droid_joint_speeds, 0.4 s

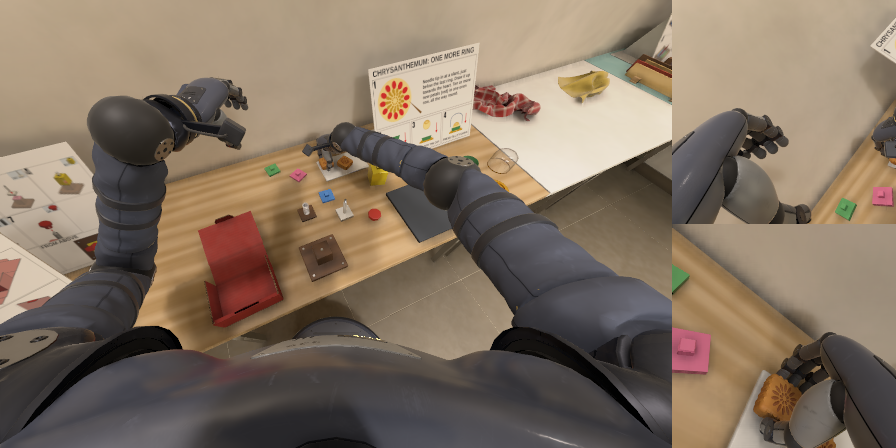R joints 69 0 -90 40 57 -36 29, 713 40 25, 6 3 -100, 91 42 7, 41, tips 16 16 124, 21 72 125, 4 72 125, -13 71 122, -28 68 109. L joints 34 33 -15 138 23 -94 32, 517 199 320, 47 -5 -88, -88 9 -47, 66, tips 15 -6 124, 21 -87 125, 4 -87 125, -12 -88 121, -27 -90 109. Torso joints 720. Base. Camera 116 0 614, 50 0 -87, 0 -100 0

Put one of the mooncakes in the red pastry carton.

[0.10, 0.11, -0.06, 0.24, -0.02, -0.08, 0.16, 0.74, 0.000, 0.000, 0.000, 0.000, -0.005, -0.001, 0.000, -0.005, 0.000, 0.000, 0.000, 0.000, 0.000, -0.003, 0.000, -0.02, 0.00, 0.00, 0.01, -0.01, 0.01, 0.00, 0.31, 0.000, 0.000, 0.000, 0.000, 0.000, 0.000, 0.000, 0.000, 0.000, 0.000, 0.000, 0.000, 0.000, 0.000, 0.000, 0.006, 0.000, 0.000, 0.000]
